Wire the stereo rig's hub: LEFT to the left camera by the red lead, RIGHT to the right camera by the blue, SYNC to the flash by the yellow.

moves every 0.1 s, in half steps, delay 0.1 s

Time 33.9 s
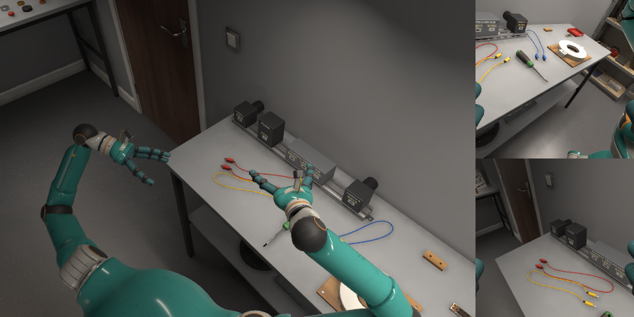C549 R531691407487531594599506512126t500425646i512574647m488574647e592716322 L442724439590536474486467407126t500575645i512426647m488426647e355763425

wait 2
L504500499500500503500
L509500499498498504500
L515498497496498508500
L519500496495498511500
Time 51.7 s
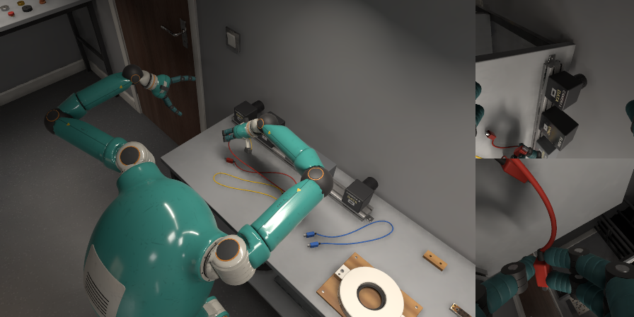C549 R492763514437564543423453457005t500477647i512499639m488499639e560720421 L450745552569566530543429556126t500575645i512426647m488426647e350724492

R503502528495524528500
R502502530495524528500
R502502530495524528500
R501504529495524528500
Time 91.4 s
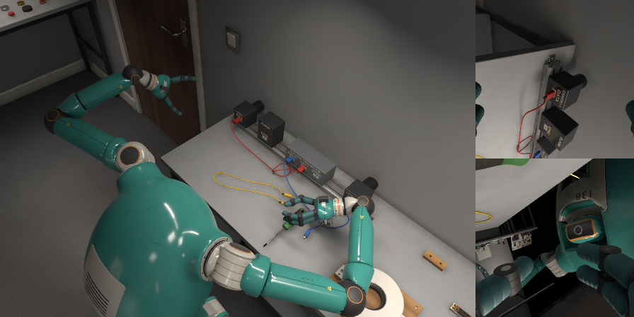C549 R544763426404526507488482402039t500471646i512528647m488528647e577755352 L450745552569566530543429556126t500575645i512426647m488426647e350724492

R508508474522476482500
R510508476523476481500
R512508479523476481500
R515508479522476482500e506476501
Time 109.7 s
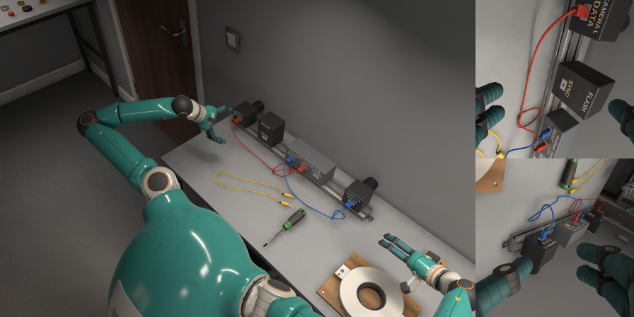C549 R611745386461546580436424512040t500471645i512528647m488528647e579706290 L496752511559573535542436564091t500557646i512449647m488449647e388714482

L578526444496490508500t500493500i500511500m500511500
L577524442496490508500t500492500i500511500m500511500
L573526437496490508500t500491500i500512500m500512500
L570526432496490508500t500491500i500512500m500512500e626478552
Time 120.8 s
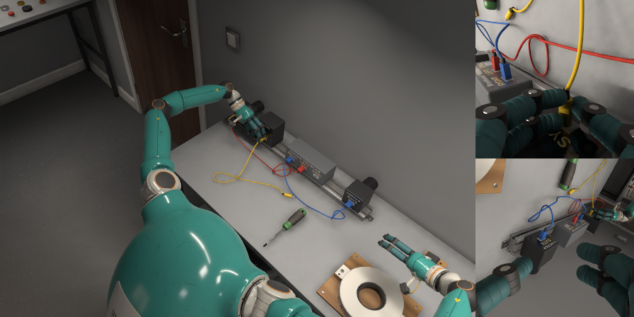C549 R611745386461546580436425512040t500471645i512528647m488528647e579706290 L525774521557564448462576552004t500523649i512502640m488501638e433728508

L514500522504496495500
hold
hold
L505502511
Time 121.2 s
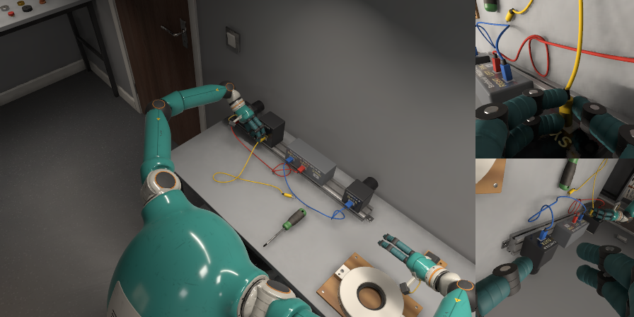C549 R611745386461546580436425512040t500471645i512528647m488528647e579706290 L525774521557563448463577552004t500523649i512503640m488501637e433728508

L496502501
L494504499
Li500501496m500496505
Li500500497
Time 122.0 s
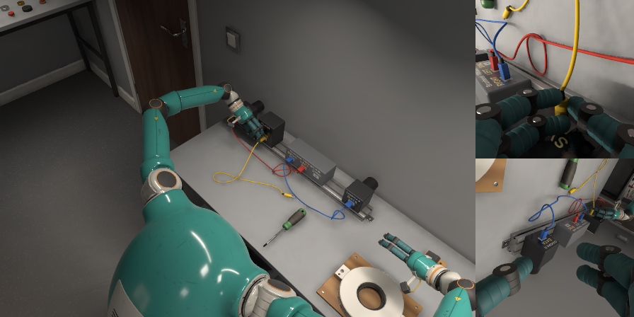C549 R611745386461546580436424512040t500471645i512528647m488528647e579706290 L525775521559563450463576553000t500520648i512498639m488507636e429727508

Lt500495499i500507496m500496503
Lt500499500i500499501m500501500
L499498498t500502500i500493504m500501499
L495494504t500504500i500490505m500499500
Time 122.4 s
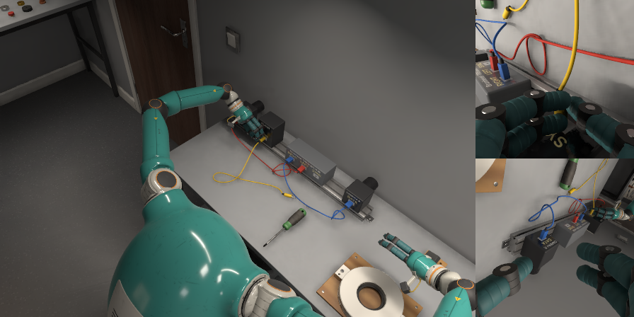C549 R611745386461546580436424512040t500471645i512528647m488528647e579706290 L524775521559563450463576553000t500519648i512503637m488505637e429727508

L488488511t500505499i500492502m500496500
L478480518t500507498i500488503m500487504
L477470516t500509498i500481505m500476507
L480460507t500506498i500482505m500475508
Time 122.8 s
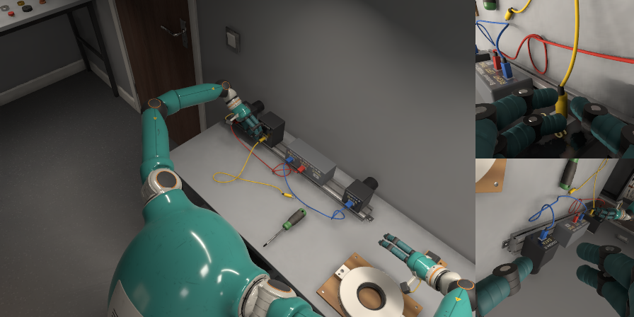C549 R611746386461546580436424512040t500471645i512528647m488528647e579706290 L521772524559563450463576553014t500526647i512491641m488499638e428725507

L490460490508504501500t500502499i500486504m500480506
L502470472521512505500m500488504
L510480459530518508500t500499500i500496501m500493502
L517490448533520508500
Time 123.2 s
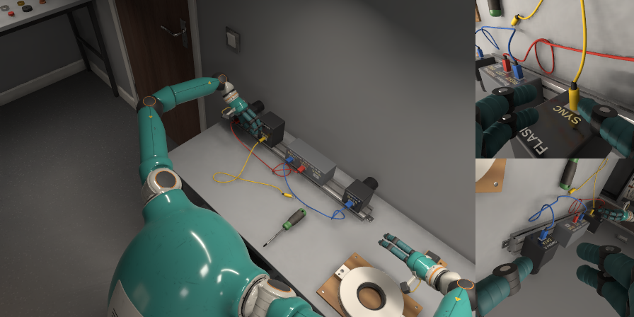C549 R611745386461546580436424512040t500471645i512528647m488528647e579706290 L520764520555570453465570562037t500529646i512475646m488476646e425721506

L521496443532518507500i500498501
L522500438532518507500
L524502434533518508500
L527504431533520508500
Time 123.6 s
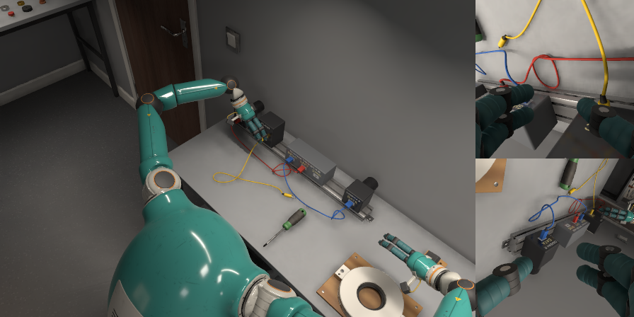C549 R611745386461546580436424512040t500471645i512528647m488528647e579706290 L524764508544583465472550582039t500529646i512473647m488473646e427717506

L527506431532520507500e534484503
L527508428532518507500e538482502
L527508428533518508500e548482502
L527510428533520508500
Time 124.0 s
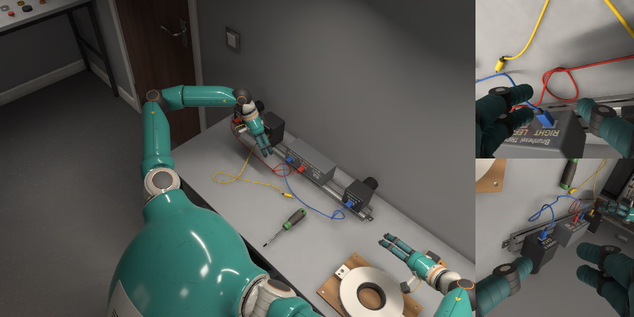C549 R611746386461546580436424512040t500471645i512528647m488528647e579706290 L530765493535592481482526595039t500529646i512472647m488473646e436714506

L527510428532520507500
L527510428532518507500
L527512428532518507500
L526512430533520508500
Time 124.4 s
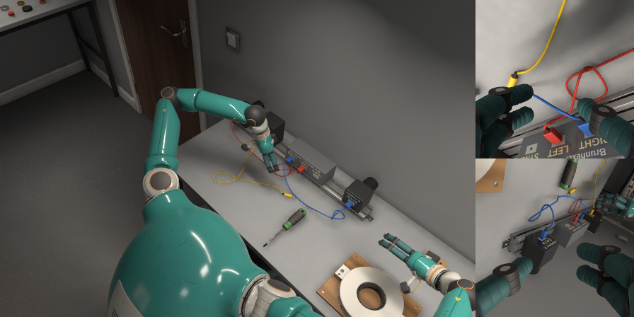C549 R611745386461546580436424512040t500471645i512528647m488528647e579706290 L536767478529596500496501600039t500529646i512472647m488473646e452711506

L526514430533520508500
L527516431532520507500e600482467
L524522434532518507500e598478459
L521524440532518507500e595484454
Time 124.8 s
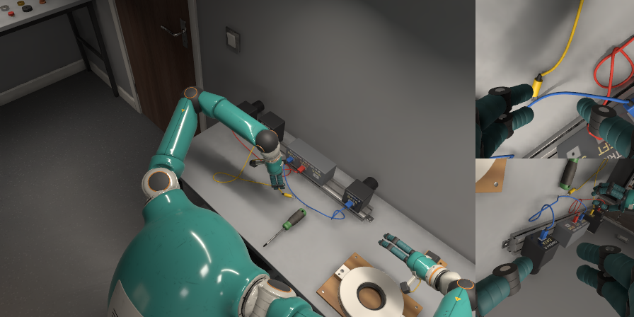C549 R611746386461546580436424512040t500471645i512528647m488528647e579706290 L542771464525595520511477597039t500529646i512472647m488473646e474707499

L520532446533518508500
L518540453533520508500
L511536467524516505500
L504516485511506502500
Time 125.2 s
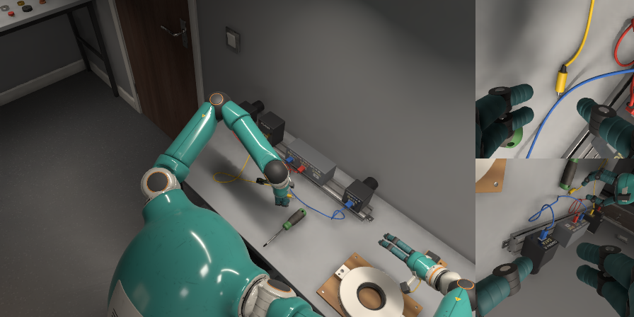C549 R611746386461546580436424512040t500471645i512528647m488528647e579706290 L546778453524589539527455585039t500529646i512472647m488473646e492707489

hold
hold
hold
Lt500511500i500509502m500508502
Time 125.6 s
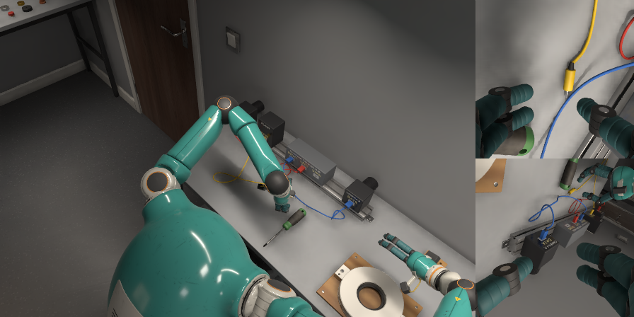C549 R611745386461546580436424512040t500471645i512528647m488528647e579706290 L546779452524588541528453584039t500529646i512472647m488473646e493707488

Li500517495m500516496
Lt500510500i500518495m500517495
Li500518494m500517494
Li500515495m500514495
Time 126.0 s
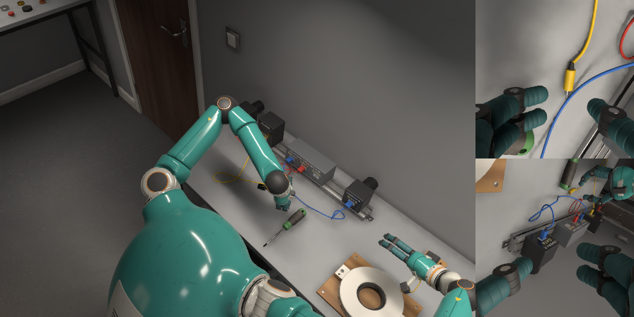C549 R611745386461546580436424512040t500471645i512528647m488528647e579706290 L546779452524588541528453584033t500540646i512490643m488490642e493707488

Li500514495m500513496
Lm500510496
hold
hold
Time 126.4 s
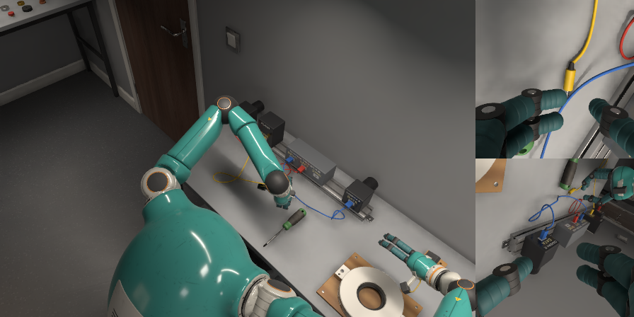C549 R611745386461546580436424512040t500471645i512528647m488528647e579706290 L546779452524588541527453584020t500540646i512503638m488502638e493707488

L496510505489502505500i500501499
L493518510479502512500
L489522513476502515500
L491524511478502514500
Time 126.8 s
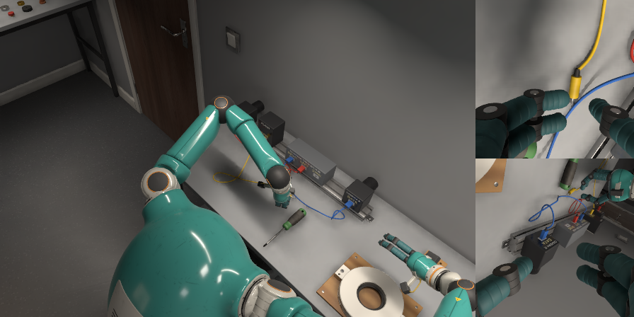C549 R611745386461546580436424512040t500471645i512528647m488528647e579706290 L545782454518594530531466589019t500540646i512504637m488503638e488711493

L495528511486502508500
L500530510
L505524514
L508514519
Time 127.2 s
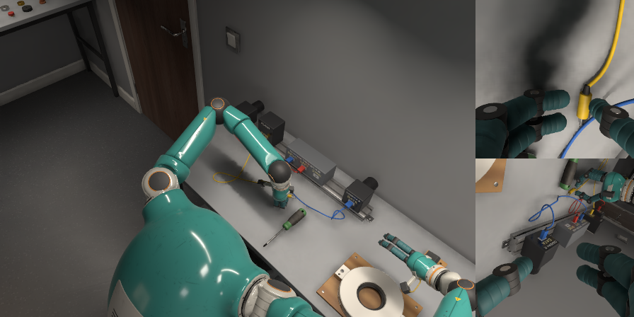C549 R611746386461546580436424512040t500471645i512528647m488528647e579706290 L544788456515596524533472590019t500540646i512504637m488503638e486715495

L507512520
L505512516
L503512510
L504510505
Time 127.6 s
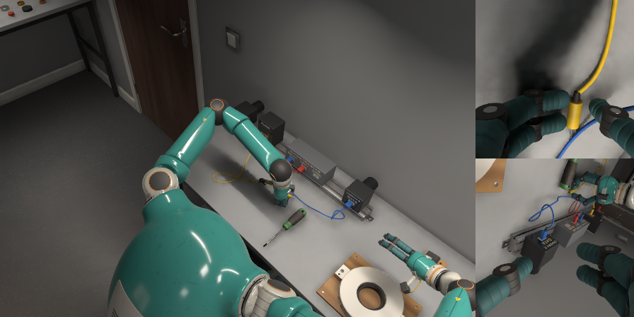C549 R611745386461546580436424512040t500471645i512528647m488528647e579706290 L545791459515596524533472590019t500540646i512504637m488503638e485717496

hold
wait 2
Lt500482500i500499501
hold
Lt500482500i500498502
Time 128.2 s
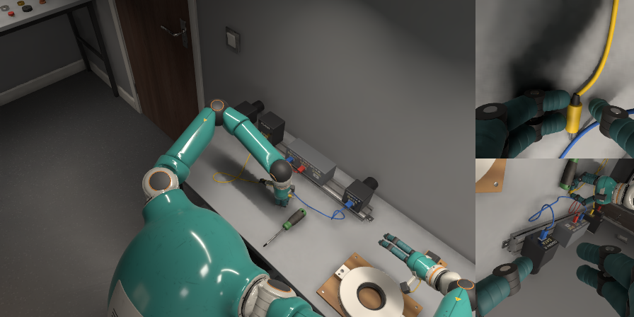C549 R611745386461546580436424512040t500471645i512528647m488528647e579706290 L546791460515596524533472590013t500534646i512504637m488503638e485717496

Lt500482498i500499501
Lt500481497i500500499m500501500
Lt500481496i500501499m500502499
Li500503498m500505498
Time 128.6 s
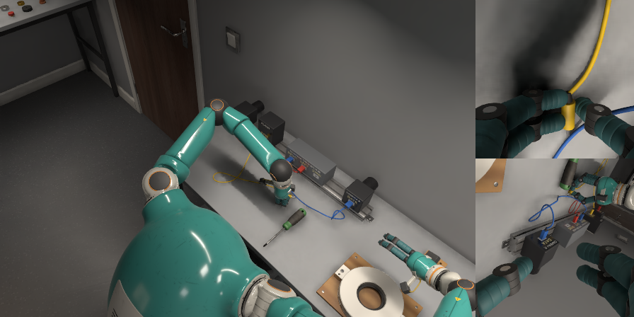C549 R611745386461546580436424512040t500471645i512528647m488528647e579706290 L546790460515596525533471590006t500524647i512502639m488501639e485717496

Li500505497m500508496
Li500507495m500510494
Li500509494m500513492
Li500510494m500514490
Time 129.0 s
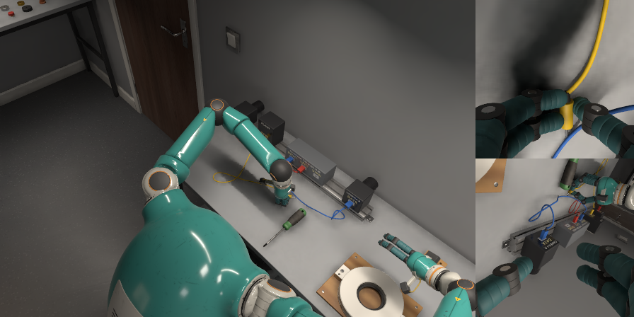C549 R611746386461546580436424512040t500471645i512528647m488528647e579706290 L546790460515596525533471590005t500524647i512503638m488502639e485717496

Lm500515489
L497508500
L497498500
L500482500497498502500e498482497
